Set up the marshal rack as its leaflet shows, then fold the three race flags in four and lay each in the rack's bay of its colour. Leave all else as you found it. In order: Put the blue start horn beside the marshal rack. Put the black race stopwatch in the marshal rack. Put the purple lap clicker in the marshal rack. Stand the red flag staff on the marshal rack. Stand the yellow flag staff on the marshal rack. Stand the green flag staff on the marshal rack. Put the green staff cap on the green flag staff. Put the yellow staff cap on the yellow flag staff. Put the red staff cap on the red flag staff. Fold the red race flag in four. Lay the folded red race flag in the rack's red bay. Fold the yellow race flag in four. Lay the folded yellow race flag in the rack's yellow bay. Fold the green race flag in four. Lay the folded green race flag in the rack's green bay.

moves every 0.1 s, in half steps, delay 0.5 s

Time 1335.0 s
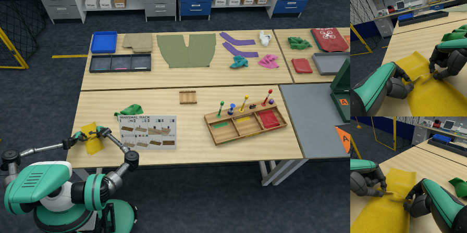C558 R345929472460590485472503596000t516537623i516557624m506544565r490541558l479541553e429868396 L324929465541591512528500404000t517458622i517444624m507455563r490457556l478458551e246853392

R498476506504492500500
R496484508502488500500t499497500i499503500m500500502r500500502l500500501
R496496508500488500500t500493500i499507500m500500502r500500502l500500502
R496508506500490500500t500492500i499508500m500499503r500499503
R498516502500494500500m500500502r500500502l500500502
R500518500m500500502r500500502l501499502
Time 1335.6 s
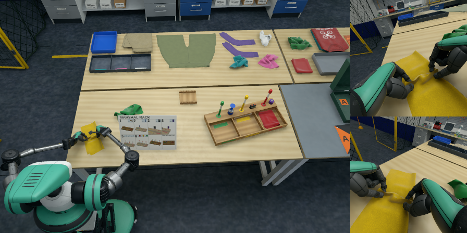C558 R345927473460591486470502595000t516536624i516558625m507543570r490541562l478540556e429868396 L324929465541591512528500404000t517458622i517444624m507455563r490457556l478458551e246853392

R500512498
Rt500499500
R500502500
hold
hold
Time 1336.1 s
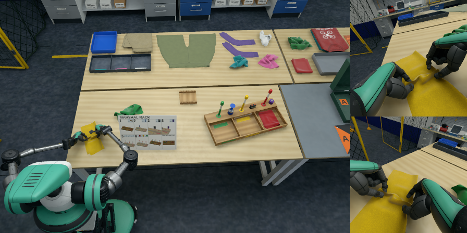C558 R344928474462591483462502593011t515528624i515566625m507543573r490540565l478540558e427868397 L324929465541591512528500404000t517458622i517444624m507455563r490457556l478458551e246853392

R498502504496500500500
R498502506492500498500t500504500i500497500
R498502508
R498502508
R498502508t500504500i500498500
R498500508i500498501
R498500508502500500500t500504500
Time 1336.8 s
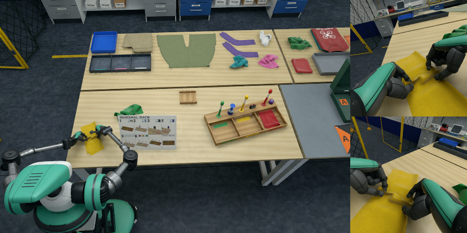C558 R344929474462591482462502593012t515527624i515566625m507543574r490540566l479539559e426868397 L324929465541591512528500404000t517458622i517444624m507455563r490457556l478458551e246853392

R498500508504500500500t499504500i500498501
Rt499504500i500496500
Rt499504500i500496500
Rt499505500i500495500
Rt500505500i501495500
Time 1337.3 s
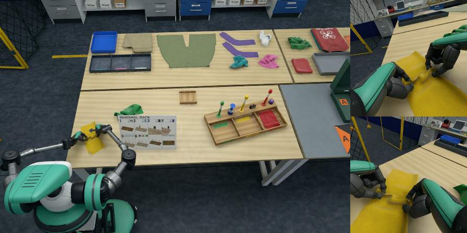C558 R344929476463590480462505593005t516532624i516560625m507543574r490540566l479539559e424868399 L324929465541591512528500404000t517458622i517444624m507455563r490457556l478458551e246853392

Rt500506500i501494500
Rt500507499i501494499
Rt499509499i501493498
Rt499507499i500496499
Rt501518493i503483493m500500499r500500499l500500499
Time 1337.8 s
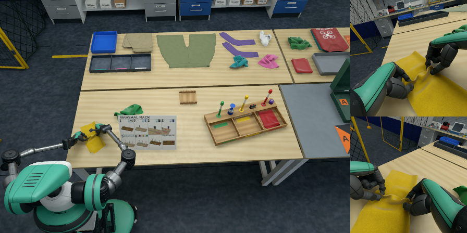C558 R343929477462591481462503593000t515536625i516556626m507543574r490540566l479539559e423868399 L324929465541591512528500404000t517458622i517444624m507455563r490457556l478458551e246853392

Rt503532485i506469485m500500497r500500497l500500497
Rt505541477i508460476
Rt503534483i505467482m500500497r500500497
Rm500500497r500500497l501501498
Rt504538480i507464479m500500497l501501498
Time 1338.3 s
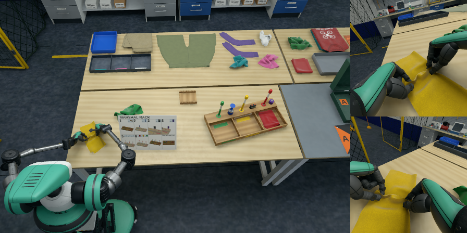C558 R343928477462591481462504593000t515538626i516554626m507543574r490540566l479539559e423868399 L324929465541591512528500404000t517458622i517444624m507455563r490457556l478458551e246853392

R502500500t505541477i508461476m500500497r500500497l501501498 L500498500
R502496498502500502500m500500497r500500497l500500498 L498488500500496500500
R502490498504500502500m500500497l500500498 L498478500
R500482496506500502500t504535483i507467482m500500497r500501497l500500498 L500468500500496500500t502475488i505526487l500500499
R500472494t503528488i505474488m500500497l500500498 L502464502500494500500t500483493i503519492m500499499r500499499
R502466492t502522491i504480491r500501498l500501498 L502460502500492500500t500488496i502514495
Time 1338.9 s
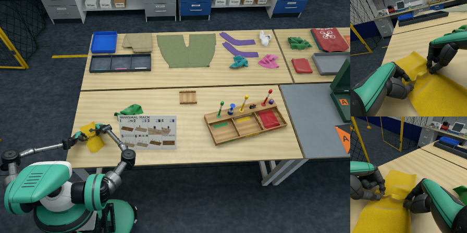C558 R343928477462591481462503593000t515538626i517552626m507543569r490540561l479540555e423868399 L324929465541591512528500404000t517458622i517444624m507455563r490457556l478458551e246853392

R506464494m500501498r500501498e518480501 L502458504500490500500e500478504
R504462494l500501499 L500456504500490500500t499487495e500476504
R502466494t502522492m500501499r499502499 L500464502498492500500i503515494
Rm500501500 L500478500i503515494
Lm500501501
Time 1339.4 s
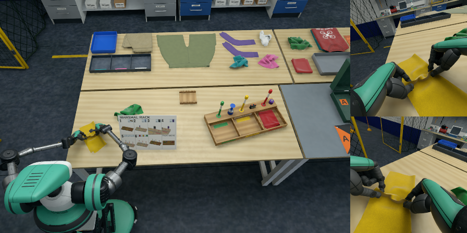C558 R344925476461591484462500593000t515538625i516552626m507543564r490541557l479540552e426868398 L324924465540591514531500405000t517458623i517444624m507455563r490457556l478458551e245851392

R500500500
hold
hold
L500504500t499489496i501512495m500500501r500501501l500501501
L498502500t498499499i500503498m500501505r500500503
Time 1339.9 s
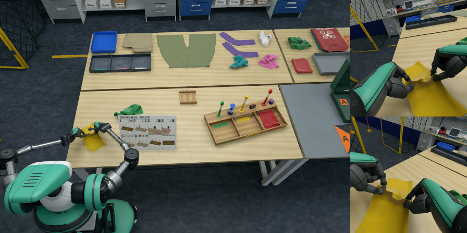C558 R344917475461591484462500593000t515538625i516553626m507545562r490543556l478542551e429864398 L324915466539591516538500407000t518459623i518444625m507454562r490456555l478458550e245847392

L488480495502504500500t497511501i498492500m499501510r500503508l501503505
L481454483500508500500t498515501i498489501m499500507r500503509l501502508
L490454453492510498500t499515501i498488501m500500503r500502507
L508476426486510495500t500507501i499494501m500500502r500501503e471480479
L522504427486508493500t500502500m500500502r500500502e485492487
L525524441488506495500r500500501l501500501
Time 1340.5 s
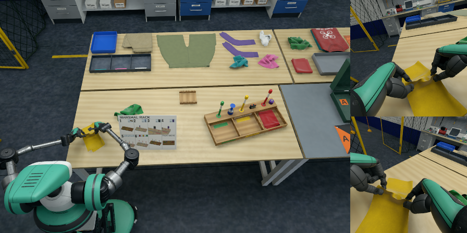C558 R344918475461591484462500593000t515539625i516553626m507545562r490543556l478542551e429864398 L324915466539591516538500407000t517459623i517444625m507456564r490457556l478459551e245847392

L526536453488506497500m500500502
L524540455488506497500
L522538459490504498500
L520538459490500498500
L520538459490500498500
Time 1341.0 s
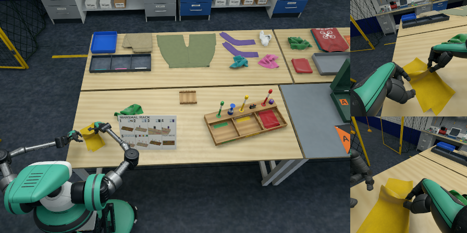C558 R344917475461591484462500593000t515539625i516553626m507545562r490543556l478542551e429864398 L324908454543590508531493405015t515474625i515432626m506456572r490460566l478461559e238843387

L518536463490500498500
L511522477494500498500e504506504
hold
L500500500
hold
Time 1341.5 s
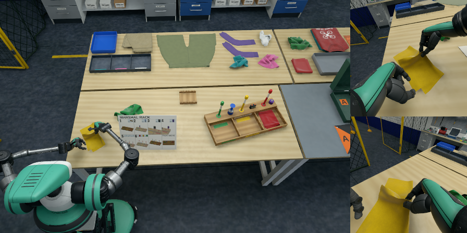C558 R344918475461591484462500593000t515539625i516553626m507545562r490543556l478542551e429864398 L330918443545589498528484405014t515473624i515432626m506457574r490460566l479461559e239848388

hold
hold
L500514504
L502528508
L502532506
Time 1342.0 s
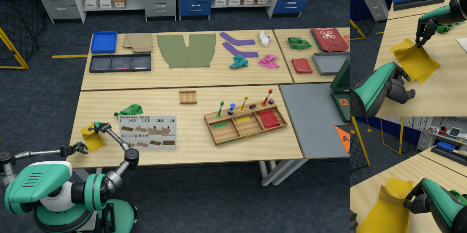C558 R344918475461591484462500593000t515539625i516553626m507545562r490543556l478542551e430864398 L332923437546589494528479406014t515473624i515432626m506457574r490460566l479461559e240850388

L502522502
L506512496
L512506491
L517506489
L519506489
L521506489
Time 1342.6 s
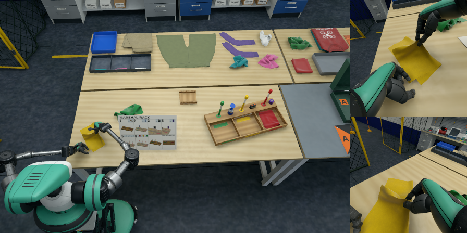C558 R344918475461591484462500593000t515539625i516553626m507545562r490543556l478542551e430864398 L332927438546589494527479406014t515473624i515432626m506457574r490460566l479461559e241852389

L521504489
L521504489i500498500
L518506491
L512506493
L506504496
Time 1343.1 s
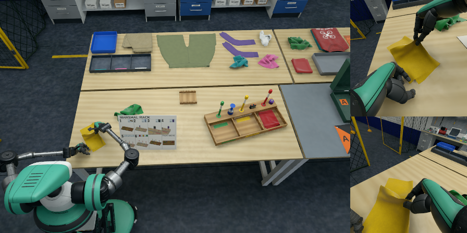C558 R344918475461591484462500593000t515539625i516553626m507545562r490543556l478542551e429864398 L335928438546589495528480406014t515473624i515434625m506457574r490460566l479461559e243853390

Li499498501
Li499498501
hold
Li499497501
L506506494e506496504
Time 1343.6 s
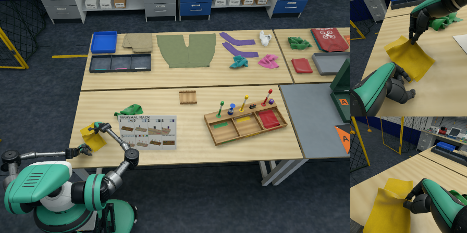C558 R344918475461591484462500593000t515539625i516553626m507545562r490543556l478542551e430864398 L339928436546589495528480406014t515473624i515434625m506456574r490460566l479461559e246855391

L510506490
L515506487
L517506485
L515508487
L513508489i500499500
L510508490
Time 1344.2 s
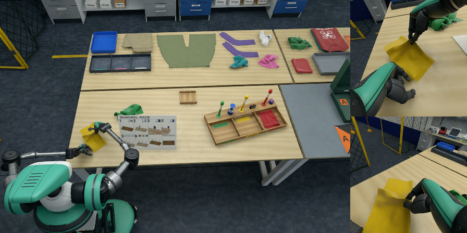C558 R344917475461591484462500593000t515539625i516553626m507545562r490543556l478542551e430864398 L339928436546589495528480406014t515473624i515433626m506456574r490460566l479461559e246854392

hold
hold
hold
L502492496i500499500
L500476498t500503500i500496500
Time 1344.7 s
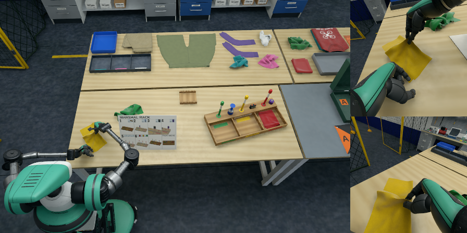C558 R344918475461591484462500593000t515539625i516553626m507545562r490543556l478542551e429864398 L342928434546589495528480406015t515473624i515432626m506456574r490460566l479461559e248855393

L489460515504496500500t500504500
L478452531506492502500i500498500
L474448541508490502500t500505500i500497500e488470499
L474450543510490502500t500503500i500498500e490470500
L474462545510488504500t500506500i500495500e494478500
L472474549510486504500t500502500i500498500e498488500
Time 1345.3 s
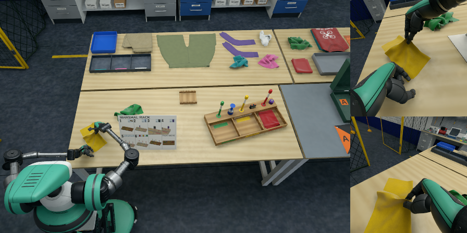C558 R344918475461591484462500593000t515539625i516553626m507545562r490543556l478542551e429864398 L343926433546589494528480406016t515474624i515431626m506456574r490460566l479461559e248854393

L470482549510486504500t500507500i500494500e500492500
L470484551510486504500t500502500i500498500e500492502
L471490553508486502500t500505500i500495500
L475502553506484502500t500502500i500499500
L479506553504484502500t500504500i500496500
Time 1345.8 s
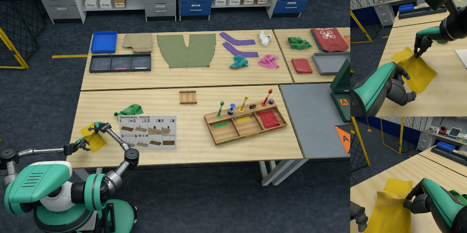C558 R344917475461591484462500593000t515539625i516553626m507545562r490543556l478542551e430864398 L337914443544590504536487408024t515480624i515426626m506456574r490460566l479461559e245848393

L482508549504486502500
L488504533
L495502512502496502500
hold
hold
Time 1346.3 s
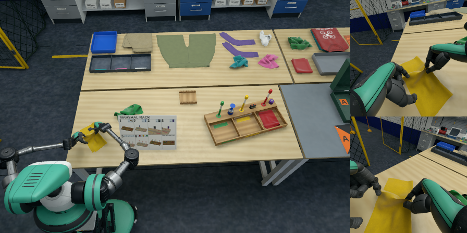C558 R344918475461591484462500593000t515539625i516553626m507545562r490543556l478542551e429864398 L329912457540590516547494412033t515486624i515420626m506456574r490460566l479461559e246847393

hold
L494520508502506500500e498500498
L489538517504512500500
L487548517504510502500
L493546512504506502500
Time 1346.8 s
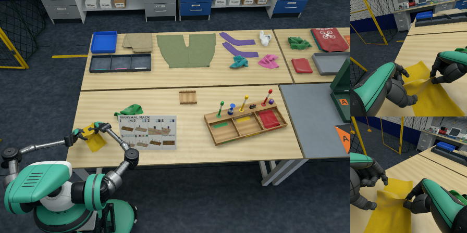C558 R344918475461591484462500593000t515539625i516553626m507545562r490543556l478542551e429864398 L327913464537591520553497416037t515488624i515418626m506456574r490460566l479461559e248848395

L500540504
L502532500502502500500
L502518498
L500506500
hold
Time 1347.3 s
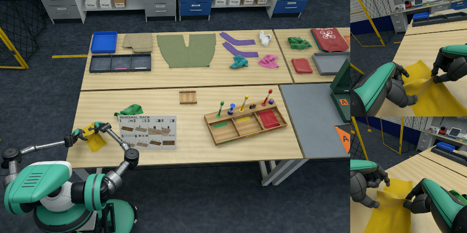C558 R344918475461591484462500593000t515539625i516553626m507545562r490543556l478542551e429864398 L325919466538590520549498413037t515489624i515418626m506456574r490460566l479461560e248850394

Lt500496500i500502500
L500500500t500494500i500505500
hold
L500502500t500496500i500505500
Lt500496500i500505500
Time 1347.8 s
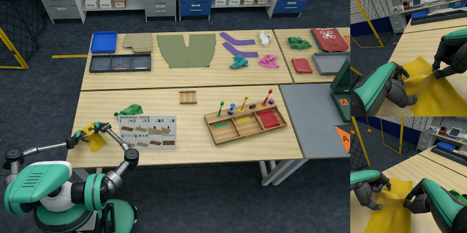C558 R344918475461591484462500593000t515539625i516553626m507545562r490543556l478542551e429864398 L325926467538590520547500412037t515489624i515418626m506456574r490460566l479461559e250854394

Lt501488498i501513498m500500497r500500497l500500498
Lt500498500i500503500m499500500r500500499l499500500
Lt500497500i500504500m500500501r500500501l500500501
Lt500499501r500500502l500500501
Lr500500501
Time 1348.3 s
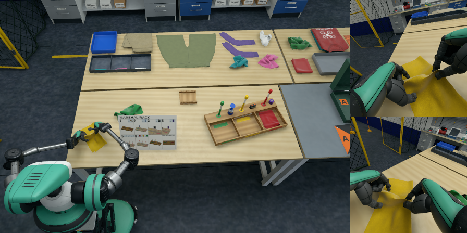C558 R344918475461591484462500593000t515539625i516553626m507545562r490543556l478542551e429864398 L325926467538590520547500412028t515483624i515423626m506456574r490460566l479461559e250854394

Lt500494499i500508498m500500499r500500499l500500499
Lt500499500i500501500m499500500r500500499l501500500
Lt500494499i500505499m500500499
Lt500501501i500499501m500500501l500500501
Lt500497501i500503501r500500501
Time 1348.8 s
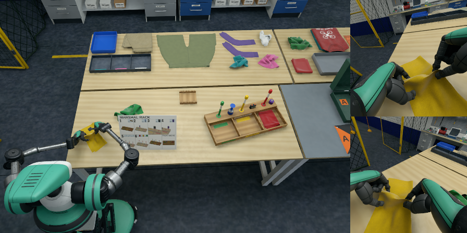C558 R344918475461591484462500593000t515539625i516553626m507545562r490543556l478542551e429864398 L325926467538590520547500412018t515476624i515431625m506457574r490460566l479461560e250854394

Lt500498501
Lt500495500i500505500
Lt500494500i500506500
Lt499494500i500506500
Lt500495500i501506500
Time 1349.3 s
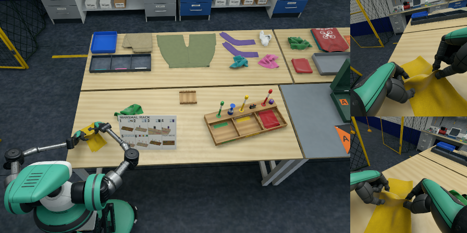C558 R344918475461591484462500593000t515539625i516553626m507545562r490543556l478542551e429864398 L325926467538590520547500412011t515472624i516435625m506457574r490460566l479461560e250854394

Lt500495500i501507500
Lt500495500i501506500
Lt500494500i501507499
Lt500493500i501507498
Lt500492499
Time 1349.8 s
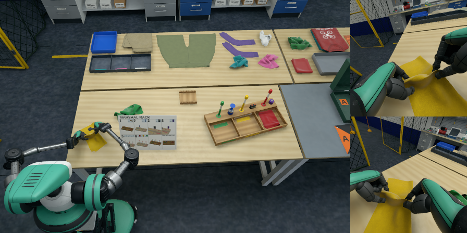C558 R344918475461591484462500593000t515539625i516553626m507545562r490543556l478542551e429864398 L325926467538590520547500412001t515465625i516442626m506457575r490460566l479461560e250854394

Lt501486495i502514495m500500499r500500499l500500499
Lt503471487i505527487m500500497r500500497l500500497
L498496500t505459478i508539477l501500497
R500498500 L498486498500502500500t506458477i509538476m500500497r500500497
R500496500 L498472496500504500500m500500497r500500497l501499497e490480500
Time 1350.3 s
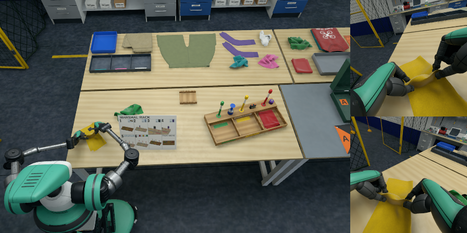C558 R344918475461591484462500593000t515539625i516553626m507545562r490543556l478542551e429864398 L325926467538590520547500412000t515462626i517447626m506457575r490460566l479461560e250854394

R500490500500498500500 L498460494500504500500m500500497r500500497
R500484500500496500500 L498456494500504500500m500500497r500500497
R500478500500494500500 L500454494500506500500m500500497r500500497l500500498
R500476498500494502500 L500460496m500500497l500500498
R500484498 L500472498m500500497r500499497l500500498
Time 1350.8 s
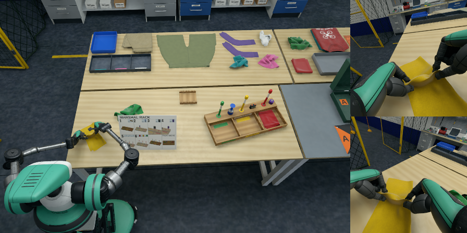C558 R344917475461591484462500593000t515539625i516553626m507545562r490543556l478542551e429864398 L325924467538590520547500412000t514462626i517448626m506457571r490460563l479461557e249854394

L500488498500502500500m500500497l500499498
R500500500
L500500500m500499498r499499499
Ll500499499
Lm500499499r500499499
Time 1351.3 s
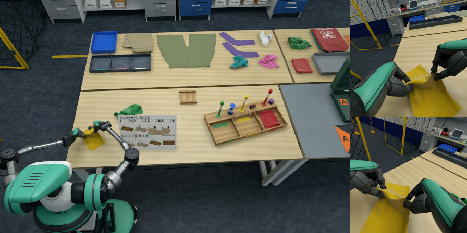C558 R344913475461591483459500591000t515539625i516553626m507545562r490543556l478542551e430863398 L325914466539590519543500410000t514461626i516448626m506456566r490460559l479460553e246848393

Lr500498499
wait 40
R500484500 L500484500
R500470502 L500470498e498480502
R500462502 L500460500
R500464498500498498500 L498462500
R500462498 L500462500
R498462500500498500500 L502464498
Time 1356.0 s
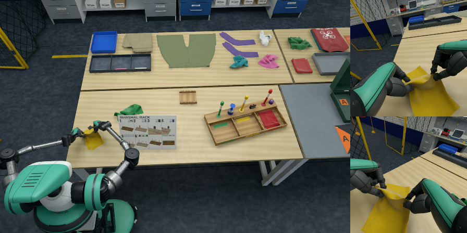C558 R344913475461590482459500591000t515539625i516553626m507545562r490543556l478542551e430862398 L325914466539590518542500409000t514461625i516448626m506455563r490457556l478458551e245848393

R500462500 L502462500
R500462500 L500460502
R500462498500502500500 L498460502500504500500
R500462498500506500500e508478500 L498462504500508500500e494476496
R502462496500510500500 L500462504500510500500
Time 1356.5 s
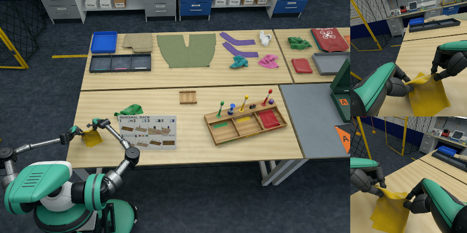C558 R344905475462591482458500591000t515539625i516553626m507545562r490543556l478542551e431859399 L325905466539590518543500410000t514461625i516448626m506455563r490457556l478458551e244843392

R502462492500512500500 L498462502500510500500
R499468476500514500500 L497466486498514500500
R498470460500516500500 L495466474500516500500
R500472450500518500500 L496468466500518500500
R503468448500518500500t503526490i505475489 L498468464500518500500
